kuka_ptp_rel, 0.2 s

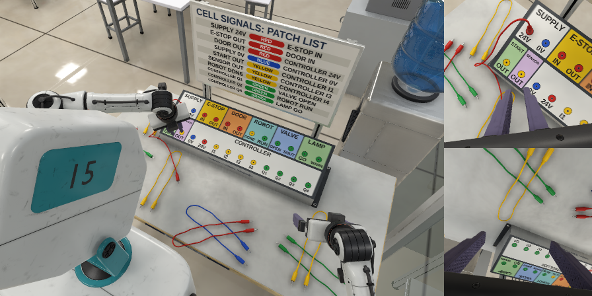R joints 13 74 6 122 79 -80 12, 469 -358 180, 54 20 -82, -34 94 0, 128. L joints 107 35 -107 92 80 -79 -75, 591 222 150, 36 17 -92, 71 -69 15, 23. Torso joints 341. Base. Camera 15 -272 981, 55 29 -79, 47 -88 0

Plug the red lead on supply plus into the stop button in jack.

R: PTP_REL {A1 0.03, A2 -0.02, A3 -0.08, A4 -0.10, A5 0.00, A6 0.04, A7 -0.08}
L: PTP_REL {A1 -2.43, A2 1.04, A3 3.18, A4 -4.71, A5 10.28, A6 -1.94, A7 -8.41}
